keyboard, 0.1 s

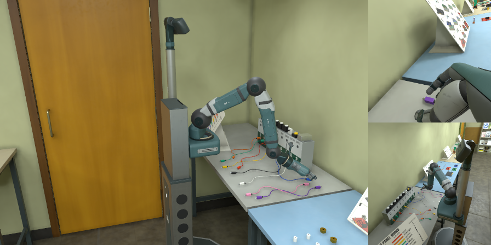R 646 746 1398, 71 60 36, 36 12 -93, 22, tips 15 21 124, 15 73 125, 7 44 75. Base. Camera 812, -1 30 95, 100 3 0

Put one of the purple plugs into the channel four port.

> d3 f8 s2
